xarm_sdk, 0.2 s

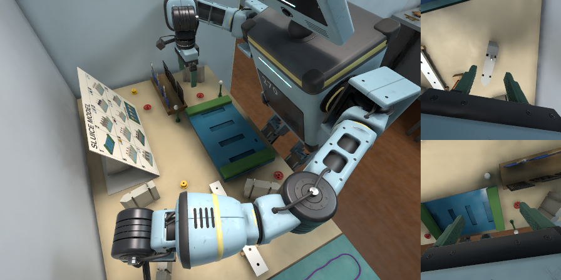R 364 -243 236, 2 0 -100, 0 -100 0, 110. L 669 297 154, 0 0 -100, 91 -42 0, 56. Base. Camera 604 441 757, -28 -54 -79, -90 44 1
right.set_servo_cartesian([364.0, -242.9, 236.2, -179.9, -0.9, 0.0])
right.set_gripper_position(850)
left.set_servo_cartesian([669.2, 296.7, 153.8, -179.9, 0.1, 65.0])
left.set_gripper_position(432)
base.move(0.0, 0.0, 0.0)

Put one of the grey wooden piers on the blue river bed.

right.set_servo_cartesian([364.1, -242.6, 236.4, -179.9, -0.9, 0.0])
left.set_servo_cartesian([667.2, 297.0, 126.2, -179.8, 0.3, 65.0])
base.move(-0.2, -0.1, 0.0)
